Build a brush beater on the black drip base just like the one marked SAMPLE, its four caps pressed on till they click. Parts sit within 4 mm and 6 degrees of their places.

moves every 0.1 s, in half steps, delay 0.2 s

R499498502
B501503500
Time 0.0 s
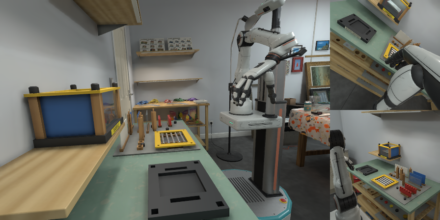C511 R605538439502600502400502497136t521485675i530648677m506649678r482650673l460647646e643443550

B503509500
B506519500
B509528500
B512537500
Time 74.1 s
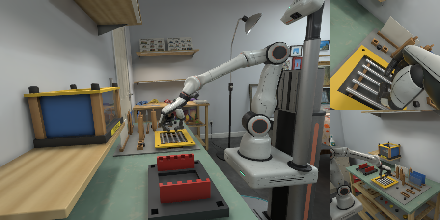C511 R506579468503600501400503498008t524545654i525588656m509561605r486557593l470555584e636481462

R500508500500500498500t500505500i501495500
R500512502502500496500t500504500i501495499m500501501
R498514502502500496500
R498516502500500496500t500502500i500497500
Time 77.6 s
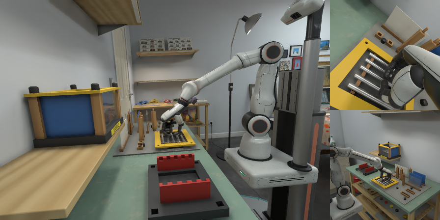C511 R506588469509600501400509498000t525553655i526580656m509562605r486557594l469555585e629480463

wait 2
R502500502500500502500
R502502502500500506500
R502502500501500508500i499501501
R502500500500498506500
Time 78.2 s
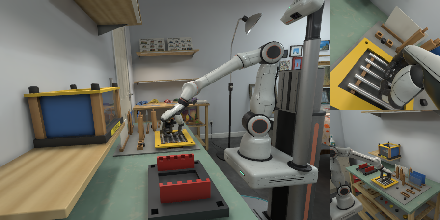C511 R506588469506600502400506498000t525553655i526581657m509562605r486557594l469555585e631480463

R500502500500498504500
hold
R500504500
hold
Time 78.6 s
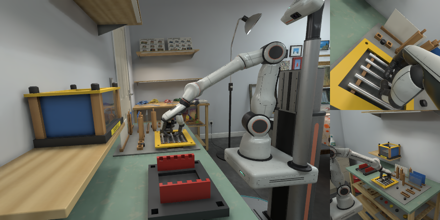C511 R506588469503600502400503497000t525553655i526580657m509562605r486557594l469555585e632481462

R500500500500500500500
hold
hold
hold
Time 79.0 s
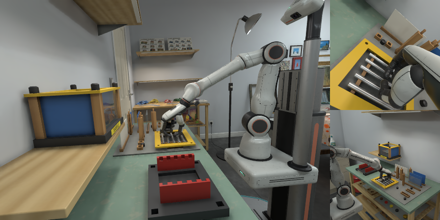C511 R506588469503600502400503497000t525553655i526580657m509562605r486557594l469555585e632481462

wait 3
R502500500i500501500
R502502500
hold
R500504500
hold
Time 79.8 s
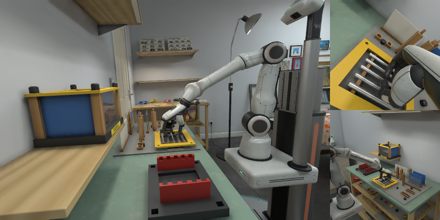C511 R506588469503600502400503497000t525553655i526581657m509562605r486557594l469555585e632481462

hold
hold
Rt500504500i500496500
Rt500505500
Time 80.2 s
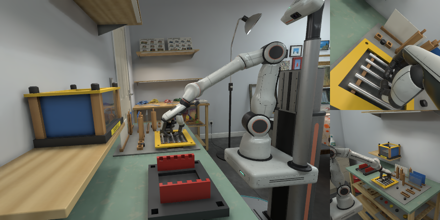C511 R506588469502600502400503497000t525553655i526580656m509562605r486557594l469555585e632481462

R502504500500500498500t499500500i499500500
Rt500502498i500498498m500500499r500500499l501500499
R500504502t501503498i501496498m500500496r500500496l501501496
Rm500500495
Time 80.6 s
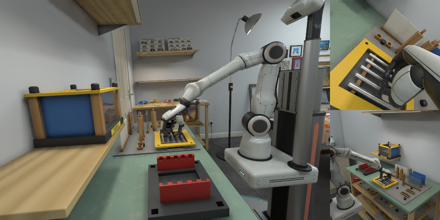C511 R506588469503600502400503497000t524554655i526580656m509562605r486557594l470555585e632481462

Rm500500495r500500496l501501496
Rm500500495r500500496l500501497
R502504500t500504498m500500496r500500496l500501497
Rm500501497r500501497l500501497
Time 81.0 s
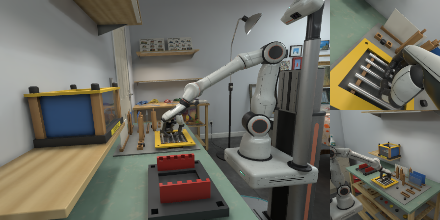C511 R506588469503600502400503497000t525554655i526579656m509562598r486557588l470557579e632481462

hold
Rm500501499r500502498
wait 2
R500500500
hold
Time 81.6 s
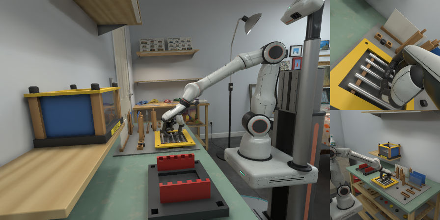C511 R506588469503600502400503497000t525554655i526579656m509563595r486559584l469558577e632481462

R502496500
R502492500
R502490502i500498499m500500499
R500488502t500502500i500498499r499501499l500500499
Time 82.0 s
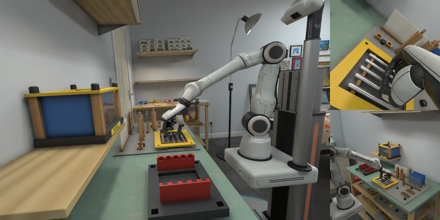C511 R506587469503600502400503497000t525557653i527577656m509563595r486559584l469558577e632481462

R500500500i500497499m500500498r499501498l500500498
Rt500503499m500500497r499501497l500501497
Rt500503499m500501497r500501497
Ri500497499m500501497r500501497
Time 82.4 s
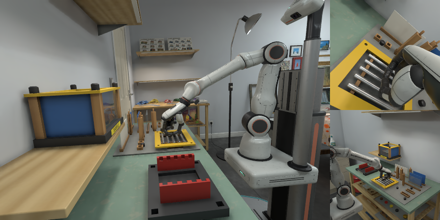C511 R506587469503600502400503497000t525558653i527576655m509563593r485560582l469558574e633481462

Rr500501498l501501499
Rl500500499
R502496500t500501499i500499499m500499501r500500501l501500501
R502492502t500496500i499504500m499501505r500498506l501498505
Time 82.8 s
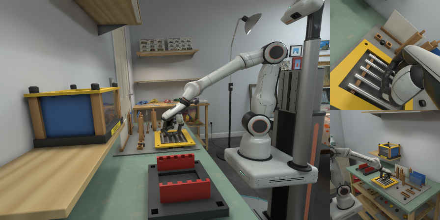C511 R506587469503600502400503497000t525558653i527575656m509564590r486561580l469559573e633481462

R502486502t500492501i499508501m499499512r500497512l501497509
R504482502t500492502i499508501m500499508l500498505
R508478501500500502500r500499507l500500502
R510476501500500506500m500500503l500500502
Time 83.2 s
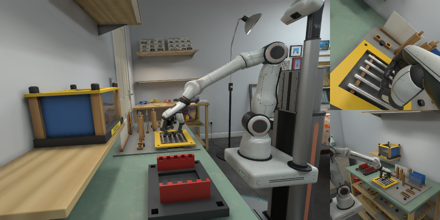C511 R507584469503600502400503497001t524551654i526583657m509563600r486558591l469556580e634481462

R512478501499500508500t500499500
R512482501499500510500m500500503l501500502
R510488499499500508500m500500503l501500502
R508492499498500506500
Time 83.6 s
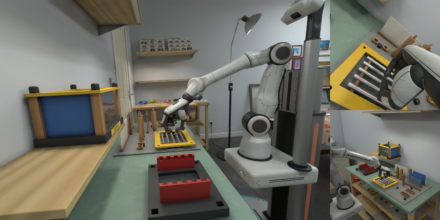C511 R508580469498600502400498497003t524549655i525585657m509562602r486557594l469556582e639482460

R504496500498500504500m500500502l500499502
R502498500
hold
hold
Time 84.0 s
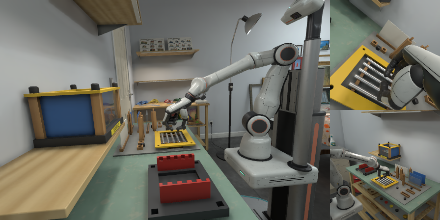C511 R509578469494600501400494497003t524549655i525585657m509562605r486557594l469555585e644483459

Rt501501500i500502501
Rt524512502i498520509m499497511r500500503
Rt553534495i497562512m497522552r499504534l501497510
Rt561556478i506591495m494589570r493551573l493519549
Rt539568460i513586472m498648524r490626553l479574559
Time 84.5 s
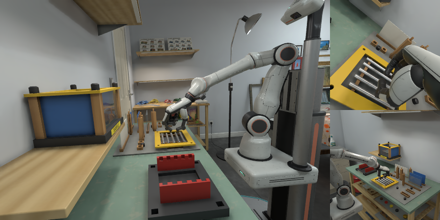C511 R509578469494600501400494497003t541556657i524600664m508560615r486557597l469555585e644483459

Rt499566455i513550471m501619486r492631507l472613522
Rt486542470i508520484m503555472r497585470l480591484
Rt491516486i502502498m501507495r500517489l495535482
Rt498496504i494478520m499484512l500505496
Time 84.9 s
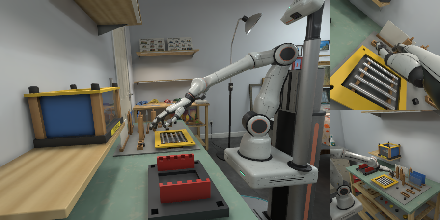C511 R509578469494600501400494497043t590639610i536700642m506707655r476687655l444651640e644483459

Rt496476516i486436539m499419527r502459521l503481513
Rt481458520i489396535m501369489r506393507l512429517
Rt460446509i495397513m503385442r509374453l522397481
Rt447446491m502444437r508417431l520419445
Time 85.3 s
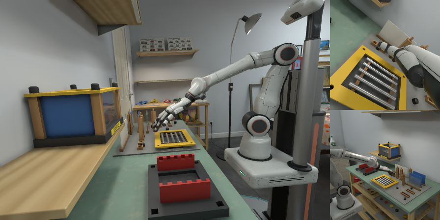C511 R509578469494600501400494497000t585621625i524634680m506617675r478639670l448635645e644483459

Rt450444488i501479496r503477446l518469448
Rt452444486i501495499l505496474
Rt453445485i501495499m501499497r500500492l501500492
R498502500t456448487i501494499m501499497r500500497l500500496
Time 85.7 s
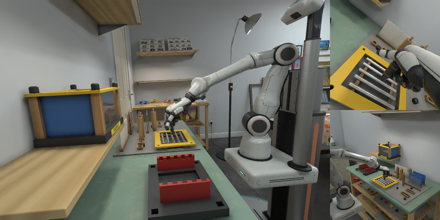C511 R509578469494600501400494497000t578619631i522580680m508561613r486557597l469555589e644483459

R492506499t456446485m500499497l500500498
R488512497t479441477m500500497
R486514499t482458492i501495498m500501496
R486510499t488482498i499504502
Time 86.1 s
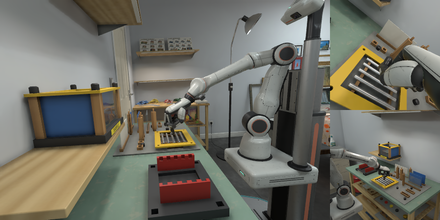C511 R508580469494600501400494497000t545586618i526559674m509560609r486557594l469555585e642483460

R492506499t485479500m500501498
Rt485481497
R502498502500502502500t485480499i497513506
Rt485481497i497514507
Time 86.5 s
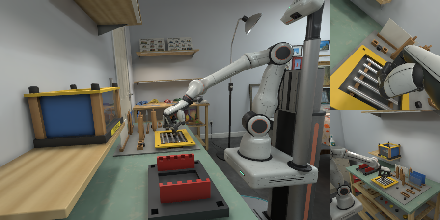C511 R506582468494600501400494497000t545583618i528548668m509562605r486557594l469555585e639482460

Rt485481499
R498500500t485482497i498513506
R494502500t485482499
R492502501t485482497
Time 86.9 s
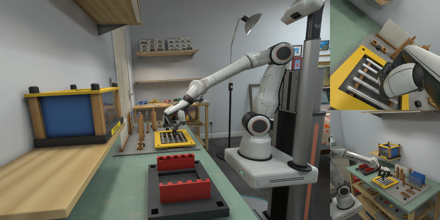C511 R506581469493600501400493498000t545581617i528549669m509562605r486557594l469555585e640482460

R490502501t485482499
R490502501
R490504503
R490504503t485482497
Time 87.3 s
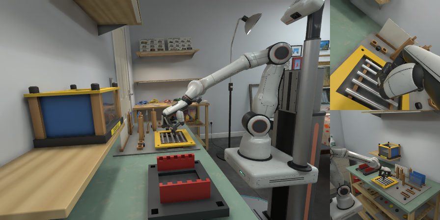C511 R504582469494600501400494498000t545581617i528548668m509562605r486557594l469555585e638482461

R490502503t485482499
R490502501
R490502501t485482497
R490502501t485482499
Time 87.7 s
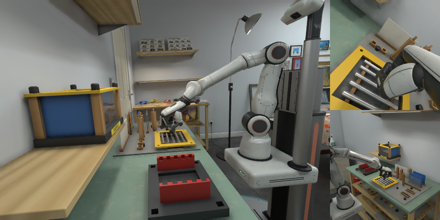C511 R502583469494600501400494498000t545581617i528548668m509562605r486557594l469555585e634481462

R490502501500500500500
R490504501t485482497
R490504503t485482499
R490502503
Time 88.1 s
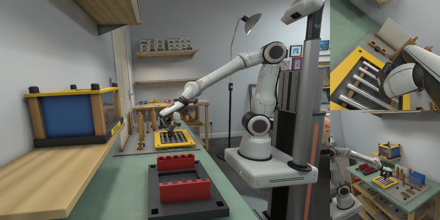C511 R499584469494600501400494498000t545581617i528548668m509562605r486557594l469555585e632480462

R494502500t485482497
Rt485482499
R502502500
R500502502t485482497
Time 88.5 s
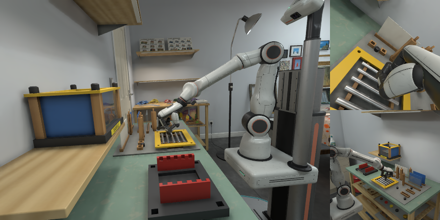C511 R498584469494600501400494498000t545581617i528548668m509562605r486557594l469555585e630480463

R500504502t485482499
hold
R502502500t485482497
R500502500t485482499
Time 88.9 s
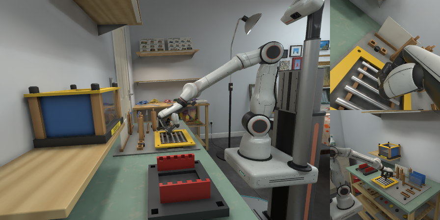C511 R498585469494600501400494498000t545581617i528548668m509562605r486557594l469555585e629480463

R500502500
R500502500t485482497
R502502500t485482499
R502504500
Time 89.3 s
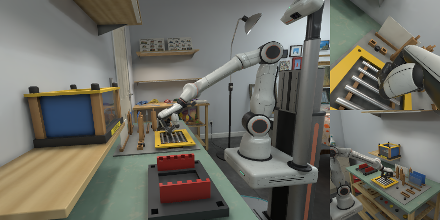C511 R498586469494600501400494498000t545581617i528548668m509562605r486557594l469555585e629480463

Rt485482497i497517508
R500502500t485482499i496520508
R500502500i496522509
R500500500i495524510
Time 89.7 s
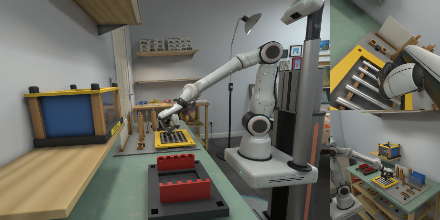C511 R498586469494600501400494498000t545581617i528548669m509562605r486557594l469555585e629480463

Ri495526510
Rt485483497i494528510
Ri494529511
Rt485482499i493531512
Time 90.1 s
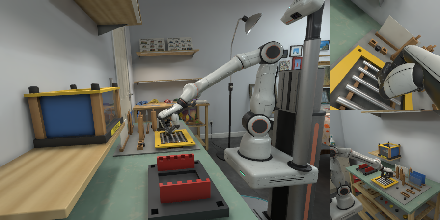C511 R498586469494600501400494498000t546581617i528548668m509562605r486557594l469555585e629480463

Rt485482497i493534512
Rt485482499i492536512
Rt485482497i492539512
Rt485482499i492541512
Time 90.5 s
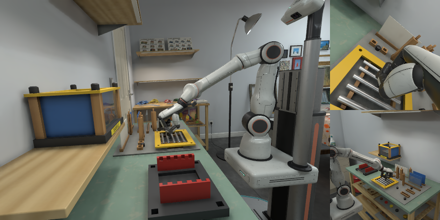C511 R499586469494600501400494497000t546581618i527551670m509562605r486557594l469555585e630480463

Rt485482497i492542512
R496500502t485482499i492541512
R498498502t485482497
R498498502t485482499i492542512
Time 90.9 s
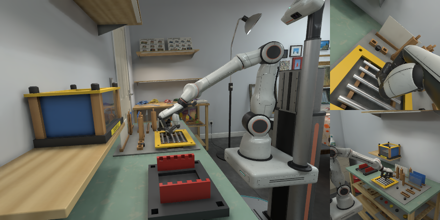C511 R499586469494600501400494497000t546582618i527552670m509562605r486557594l469555585e630480463

R498498502t485482497
R498498502t485481499i492541511
R498498502t485482497
R500496502t485481499i492542511
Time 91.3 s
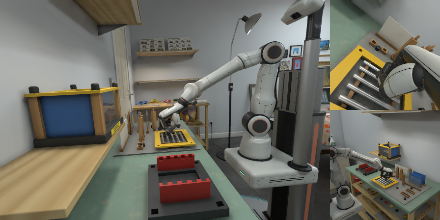C511 R499585469494600501400494497000t545582617i527554671m509562605r486557594l469555585e630480462

R500496502t486482497i492542511
R500496502t485481499i492543510
R500498502t486482497i492541510
R500498502t485481499i492540509
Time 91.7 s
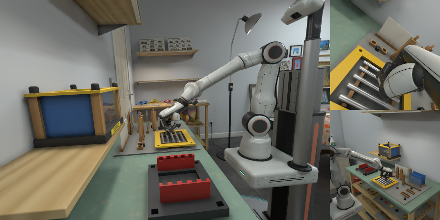C511 R500584469494600501400494498000t545582618i526558673m509562605r486557594l469555585e632480462

R500498502t486482497
R500498502t485481499
R502498502t486482497
R502498502t485481499
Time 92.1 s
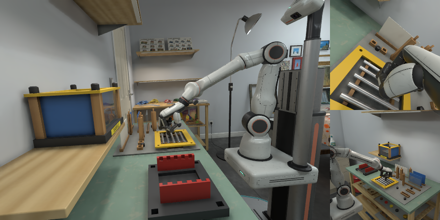C511 R500584469494600501400494498000t545582618i526561674m509562605r486557594l469555585e633481462

R502498502t486482497i493537508
Rt485481499i493537507
Rt486482497i493537507
Rt486481499
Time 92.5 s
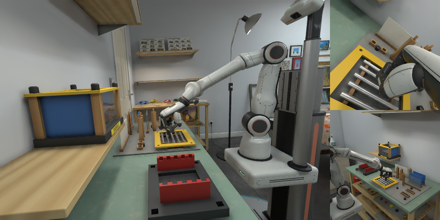C511 R501584469494600501400494498000t545582618i525563675m509562605r486557594l469555585e633481462

Rt486482497
R498498500t486481499
R500492500t486482497i493535507
R502486500t486481499
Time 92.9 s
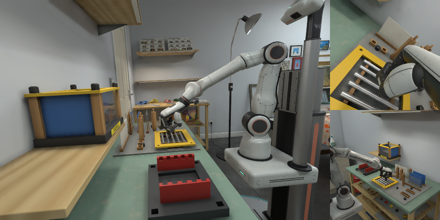C511 R501584469494600501400494498000t545582618i525564675m509562605r486557594l469555585e633481462

R504484500t486482497i495527506
R506488500t486481499i498509503
R504494500t486482497i499504501
Rt485481499i499503501
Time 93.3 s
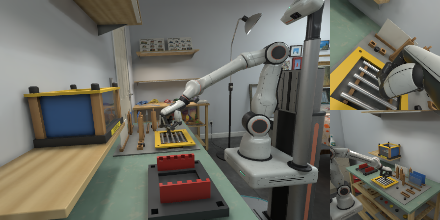C511 R502581469494600501400494498000t545582618i525563675m509562605r486557594l469555585e635481461

R500498502t486482497i499507503
Rt485482499i498510505
R502500500t485483497
R508500497t485482499
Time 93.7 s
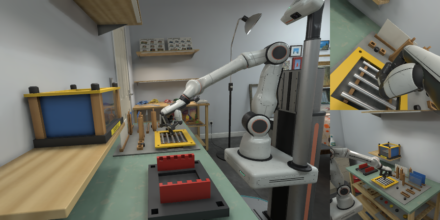C511 R502581469494600501400494498000t546581618i527552670m509562605r486557594l469555585e636481461

R516498497t485483497i498512506
R518496497t485483499
R516498497t485483497i498512505
R510500497i498512505
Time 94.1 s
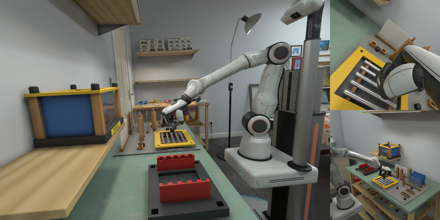C511 R504580469493600501400494498000t546579617i527551670m509562605r486557594l469555585e639482461

Rt485484499
Rt487487499
Rt486489497
Rt485485498
Rt487486499
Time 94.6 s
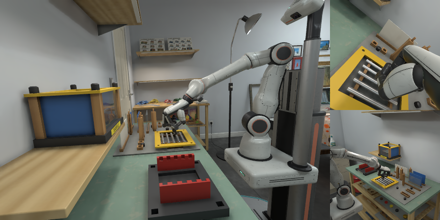C511 R506580468494600501400494498000t546579617i528550669m509562605r486557594l469555585e640482460

Rt486489497
Rt485485499
Rt487486499
R496500502t486489497
R492502503t485485499
R488504503t487486499
R486504501t486489497
R482506503t485485499
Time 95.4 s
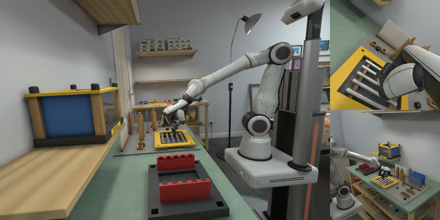C511 R504581468494600501400494498000t546579617i528550669m509562605r486557594l469555585e638482461

R480506503t487486499
R482504503t486489497
R486502503t485485499
R490502503t487486499
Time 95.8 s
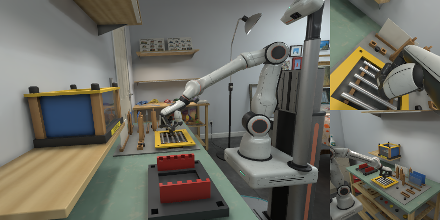C511 R500582469494600501400494498000t546579617i528550669m509562605r486557594l469555585e633481462

R492502501t486489497
Rt485485499
R500498500t487486499
Rt486489497
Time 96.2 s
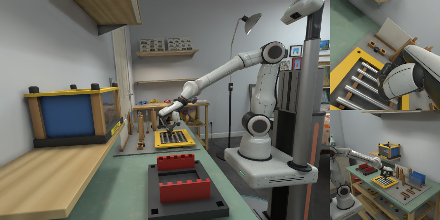C511 R498583469494600501400494498000t546579617i528550669m509562605r486557594l469555585e631480462

Rt485485499
R500500500500498500500t487486499
R500504500t486489497
R502508500t485485499
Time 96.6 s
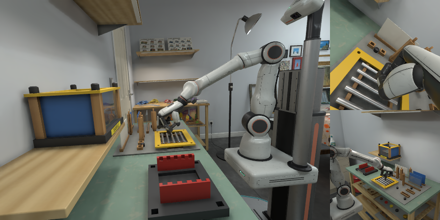C511 R498583469494600501400494497000t546579617i528550669m509562605r486557594l469555585e631480462

R502508500t487486499
R500504500t486489497
R500502502t485485499
R500502502t487486499
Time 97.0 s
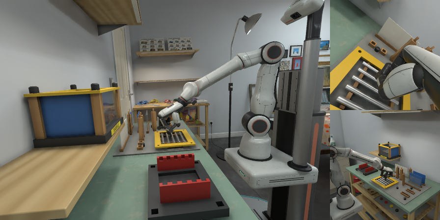C511 R498584469494600501400494497000t546579617i528550669m509562605r486557594l469555585e630480462

Rt486489497
R500502500t485485499
R502502500t487486499
R502502500t486489497
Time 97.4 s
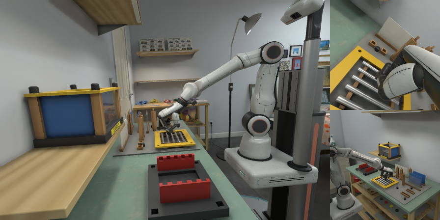C511 R498585469494600501400494497000t546579617i528550669m509562605r486557594l469555585e630480463

R500502500t485485499
R500502500t487486499
Rt486489497
R502502500t485485499
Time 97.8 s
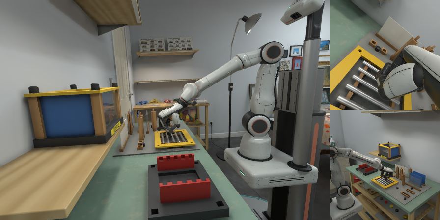C511 R498585469494600501400494497000t546578617i528550669m509562605r486557594l469555585e630480463

Rt487486499
R500502500t486489497i497514506
R500502500t485485499i497517507
R502504502t487486499i496518508
